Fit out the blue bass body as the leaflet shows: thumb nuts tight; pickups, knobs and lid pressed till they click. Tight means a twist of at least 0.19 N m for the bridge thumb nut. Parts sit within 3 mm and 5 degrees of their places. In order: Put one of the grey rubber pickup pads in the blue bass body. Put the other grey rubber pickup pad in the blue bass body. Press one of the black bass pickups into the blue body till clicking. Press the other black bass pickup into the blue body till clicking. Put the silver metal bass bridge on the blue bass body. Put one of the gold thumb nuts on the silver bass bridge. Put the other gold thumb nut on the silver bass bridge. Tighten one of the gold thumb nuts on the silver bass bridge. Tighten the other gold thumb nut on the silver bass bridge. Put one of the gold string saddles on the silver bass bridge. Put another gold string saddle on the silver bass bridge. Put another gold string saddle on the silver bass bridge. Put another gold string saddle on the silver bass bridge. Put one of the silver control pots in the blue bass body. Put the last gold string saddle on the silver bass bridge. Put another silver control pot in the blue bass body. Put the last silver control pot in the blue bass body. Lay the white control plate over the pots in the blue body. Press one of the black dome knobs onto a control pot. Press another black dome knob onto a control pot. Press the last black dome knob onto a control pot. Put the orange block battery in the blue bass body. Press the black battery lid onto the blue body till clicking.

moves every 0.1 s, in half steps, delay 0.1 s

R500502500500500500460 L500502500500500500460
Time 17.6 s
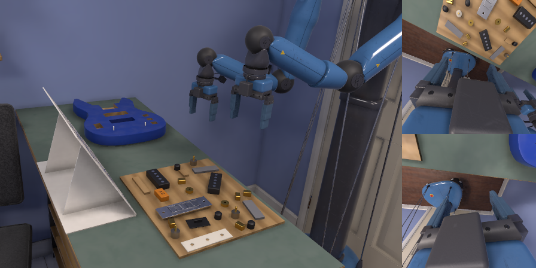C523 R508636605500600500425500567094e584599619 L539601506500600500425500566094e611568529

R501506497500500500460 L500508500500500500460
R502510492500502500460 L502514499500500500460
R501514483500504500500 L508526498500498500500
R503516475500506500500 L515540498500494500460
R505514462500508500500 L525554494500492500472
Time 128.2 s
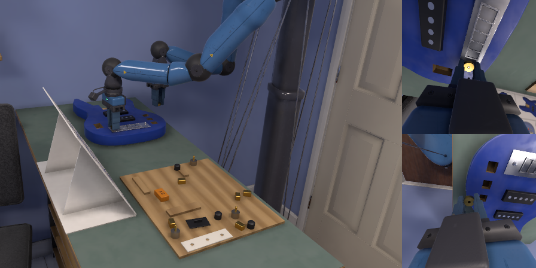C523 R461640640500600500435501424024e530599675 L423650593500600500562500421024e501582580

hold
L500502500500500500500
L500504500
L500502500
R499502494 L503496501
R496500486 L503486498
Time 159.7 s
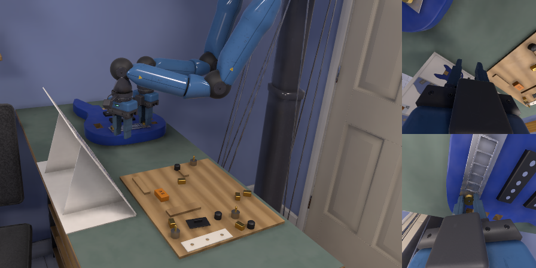C523 R451650610500600500422500563022e513596661 L439640553500600500586500449034e518592566

R500500500500606500500
R500500500500608500500
R500500500500608500500
R500500500500606500500
R500500500500606500500
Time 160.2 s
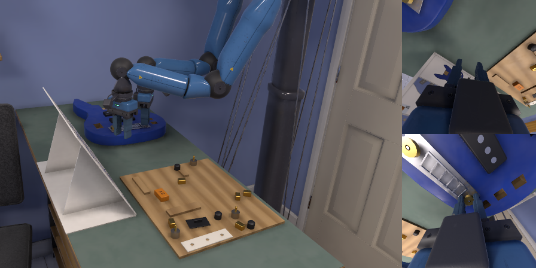C523 R451650610500600500524500597022e513596661 L439640553500600500586500449034e518592566

R500500500500606500500
R500500500500608500500
R500500500500604500500
R500500500500578500500
R500500500500550500500
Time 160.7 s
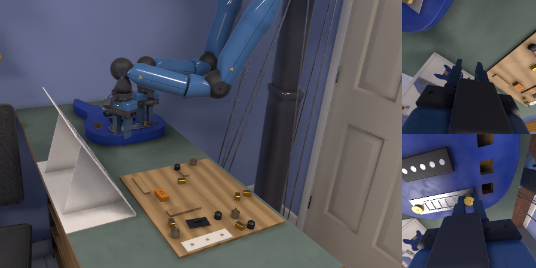C523 R451650610500600500593500536023e513596661 L439640553500600500586500449034e518592566

R500500500500526500500
hold
R500502500499504503500
hold
R500502500500502500500
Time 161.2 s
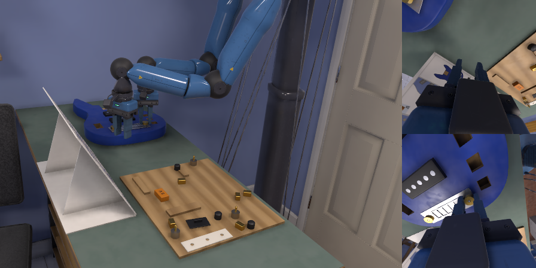C523 R451650610500600500598500520023e513596661 L439640553500600500586500449034e518592566

hold
R500502500500502500514
R500502500500502500511
hold
hold
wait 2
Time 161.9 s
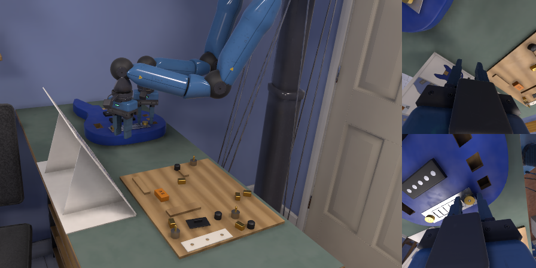C523 R451649610500600500598500520035e513596661 L440640553500600500586500449034e518592566

R502502499 L502502499
R500494500 L505504492500496500500
R499486503500498500500 L509504485500488500500
R496476509500490500500 L517504471500478500500
R491468520500480500500 L525504456500466500500
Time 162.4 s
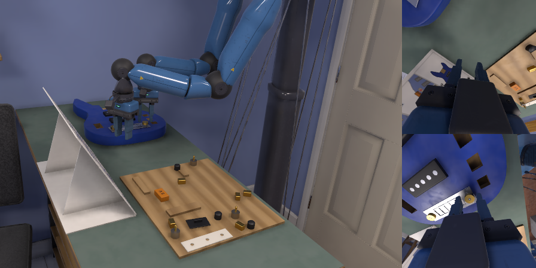C523 R451646611500600500597500523034e513596661 L442640550500600500591500458034e519592565

R482468535500466500500 L534502441500452500500
R473476547500454500500 L544502426500442500500
R462490564500438500500 L551504412499432498500
R456500577502424499500 L556504400499422498500
R453504583503418501500 L560504395500418500500
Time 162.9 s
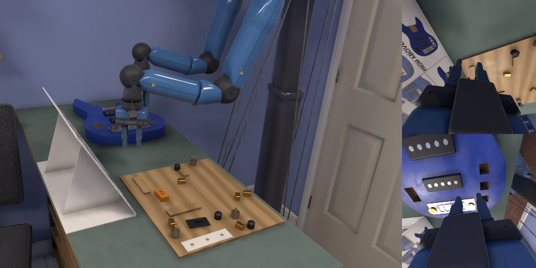C523 R444640624500600499579501561034e512596664 L452640531500600500600500508034e525594560

R452502582501418502500 L562504394500416500500
R458502573500428500500 L562502391497416499500
R464504560500440500500 L562502391497416499500
R473504545501456502500 L562504391499416498500
R483502529503470501500 L562504391499416498500
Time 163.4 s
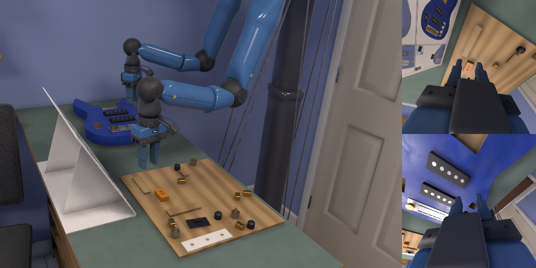C523 R432640643500600499524501597034e507595668 L470640501500600501562500578034e530594552

R491502515503482501500 L561506392499416498500
R497504507 L558512396500418500500
L553524406500428500500
L547536420499438498500
L537542435497450499500
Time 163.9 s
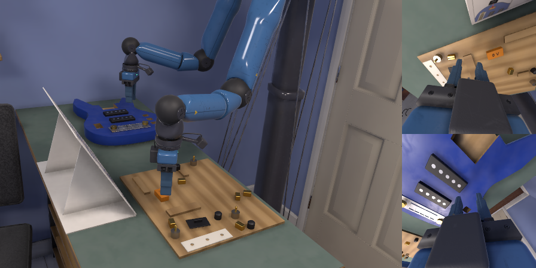C523 R430640646500600500513500599034e506595669 L487645471500600501486499599034e531589537

L528542450497462499500
L517534466497474499500
L509524480498484501500
L505514492
L502506499
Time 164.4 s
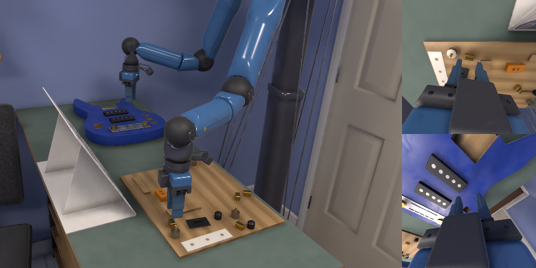C523 R430640646500600500513500599034e506595669 L492652462500600501464499593034e531587531

L500504500
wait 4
L498504501
L497504499
L499504498
hold
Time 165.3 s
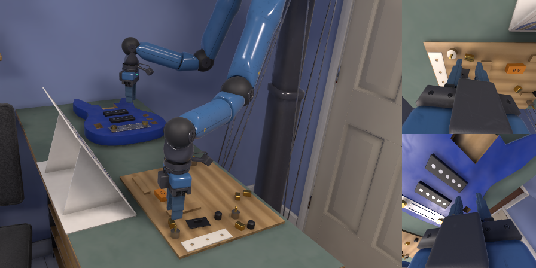C523 R430640646500600500513500599034e506595669 L491652462499600500464500593034e531587531

hold
L501518502502504499500
L500532500502506499500
L500538500500506500500
L500538500
L500526500
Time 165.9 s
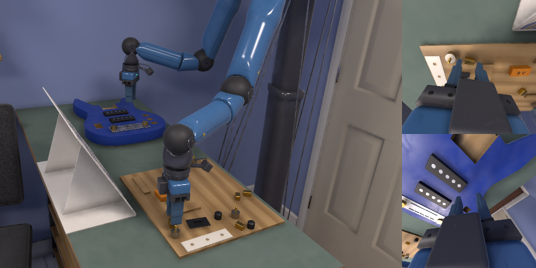C523 R430640646500600500513500599034e506595669 L491657462500600501468499595034e531586530

L500512500
L500506500
hold
hold
L500504500500500500477
hold
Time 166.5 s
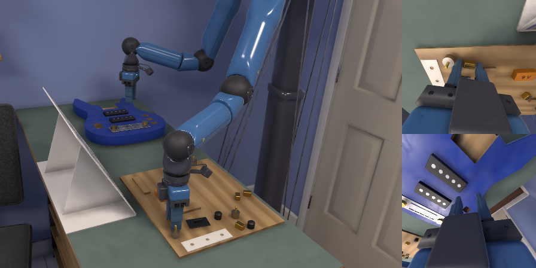C523 R430640646500600500513500599034e506595669 L491661462500600501468499595034e530586529

hold
L500502500
hold
hold
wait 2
R500504500500494500500 L500496500
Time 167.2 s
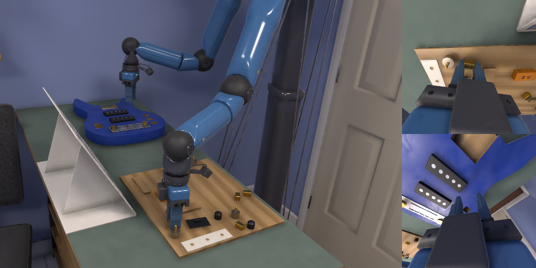C523 R430640646500600500513500599034e506595669 L491661462500600501468499595024e530585529

R500504500500488500500 L500486500
R500502500500478500500 L501472502
R500502500500468500500 L500458504
R500504500500456500500 L496448512
R501504502500444500500 L491446520
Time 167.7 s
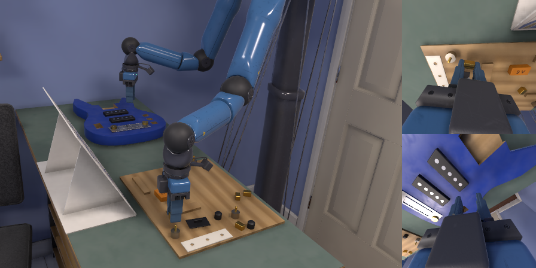C523 R430640646500600500492500600034e506595669 L491652463500600500468500595024e531587532

R501504502500432500500 L485456533500498500500
R500504500500422500500 L479470546
R500504500500418500500 L472486562500498500500
R500502500500420500500 L468496574502496499500
R500502500500430500500 L463502589502496499500
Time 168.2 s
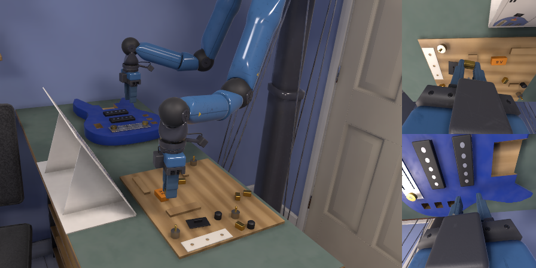C523 R430640646500600500435500576034e506595669 L486643473500600500467500594024e532590539

R500504500500440500500 L458504599500496500500
R501504502500452500500 L454504604500494500500
R501504502500464500500 L452504605
R500504500500476500500 L453504607501496502500
R500504500500486500500 L453504607501494502500
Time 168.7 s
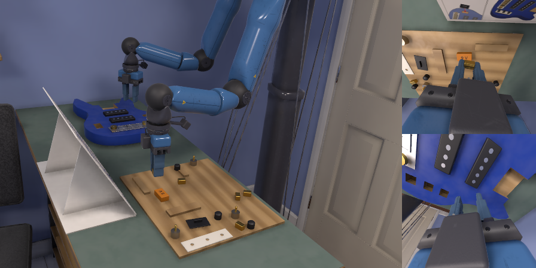C523 R430640646500600500405500533034e506595669 L474642500501600500463501593024e533595553

R500502500 L452504605503494501500
L452504605503496501500
L452504605501496502500
L453504607500494500500
L453504607502494499500
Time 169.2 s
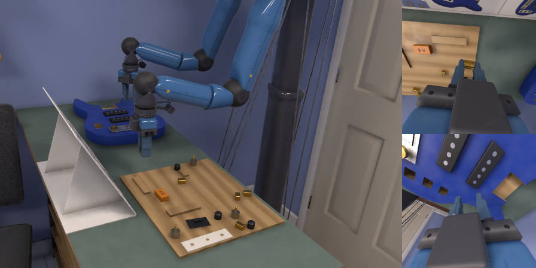C523 R430640646500600500404500527034e506595669 L461642530500600500458500591024e533596562

L452504605503496501500
L452504605501496502500
L452504605501496502500
L451502608503494501500
L450502606
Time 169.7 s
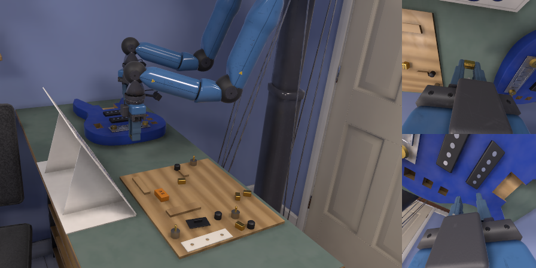C523 R430640646500600500404500527034e506595669 L448643559500600500454500589024e527595568

L452502602500496500500
L457502597500496500500
L461504585501496502500
L465504573501496502500
L473502559
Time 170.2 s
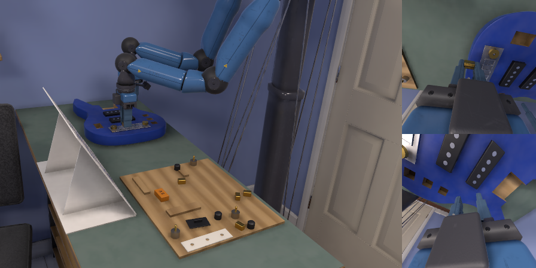C523 R430640646500600500404500527034e506595669 L435643588500600500450500586024e513589578

L481500545503498501500
L487502529
L492504517
L495506508500500500500
L498508501
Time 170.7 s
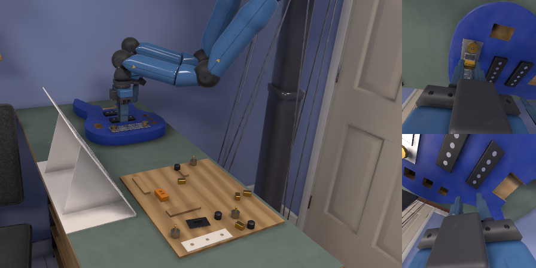C523 R430640646500600500404500527034e506595669 L431643597500600501449499586024e509587581

hold
hold
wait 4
L503504501
hold
hold
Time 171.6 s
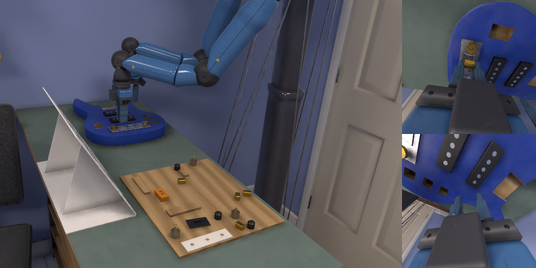C523 R430640646500600500404500527034e506595669 L431643598500600501449500586024e509587581

hold
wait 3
L500514500500498500500
L502524499
L501526497
L502524499
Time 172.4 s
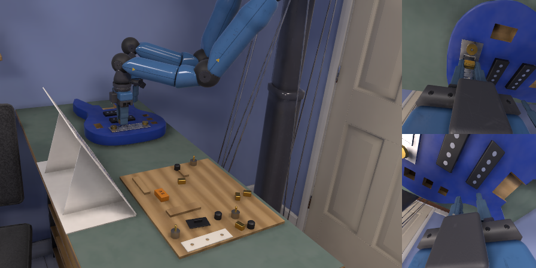C523 R430640646500600500404500527034e506595669 L431646597500600500448500585024e509587581

L500520500
L500518500
hold
L500510500
hold
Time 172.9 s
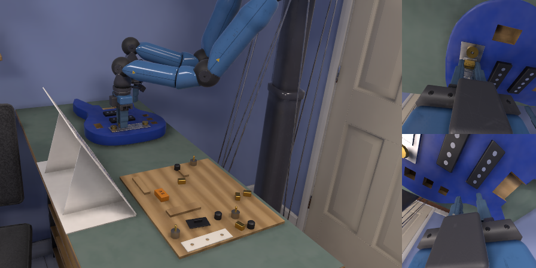C523 R430640646500600500404500527034e506595669 L431649597500600500448500585024e509587581

hold
L503504501500500500514
L503504501500500500508
hold
hold
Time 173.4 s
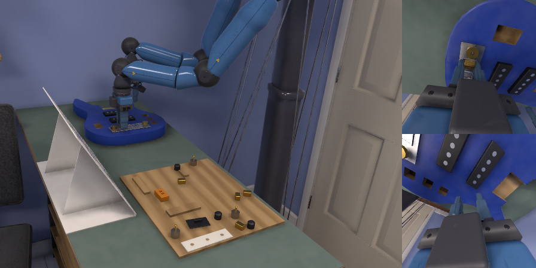C523 R430640646500600500404500527034e506595669 L431650597500600500448500585029e509587581

L500502500
L500494500
L500486500
R502504496 L504476500500498500500
R505504490 L511468498500494500500
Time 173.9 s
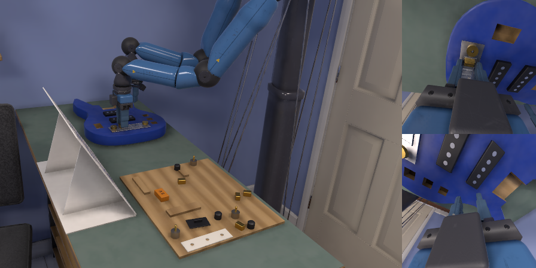C523 R430640646500600500404500527034e506595669 L431647597500600500448500585032e509587581

R507504481 L522468498500490500500
R510502475 L536474497500486500500
R511502472 L548486494500482500500
R511502472 L557498493500478500500
R510504470 L561504496500476500500
